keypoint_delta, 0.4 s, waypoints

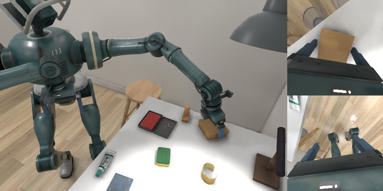R -305 548 584, 0 100 0, -96 0 -28, 110. L 300 644 608, 27 96 6, 24 0 -97, 110. Camera 679, 0 62 78, 100 0 0

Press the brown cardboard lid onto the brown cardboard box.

L500489501500500500500500500
